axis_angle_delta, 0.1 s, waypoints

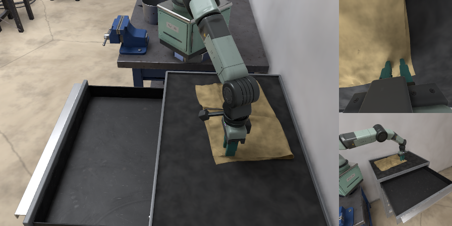R 546 -392 122, 0 0 -100, 78 -62 0, 23. Camera 885 -938 850, -55 48 -68, 67 75 0

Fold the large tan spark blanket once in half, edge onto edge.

position: 0.1 -0.1 0.0; rotation: -0.14 -0.22 -0.97 0.8; gripper: 1.3
